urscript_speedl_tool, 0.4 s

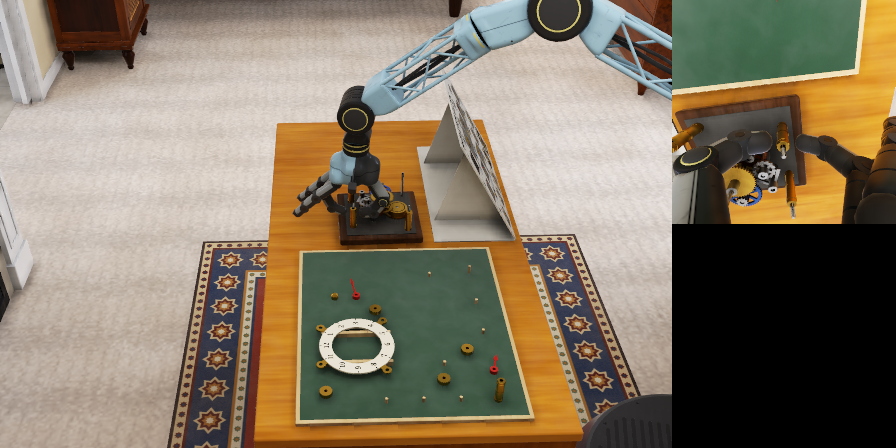R 28 1141 1528, -4 100 0, -99 -4 14, 27, tips 0 -27 158, 30 124 157, 0 24 160, -30 125 157. Camera 1205, -1 61 79, 100 1 0

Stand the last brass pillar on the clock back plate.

speedl(in_tool([0.002, 0.008, -0.125, 0.00, 0.00, 0.00]), a=5)
rq_move(209)
set_thumb([0.000, 0.000, 0.000])
set_index([0.000, 0.000, 0.000])
set_middle([0.000, 0.000, 0.000])
set_ring([0.000, 0.000, 0.000])
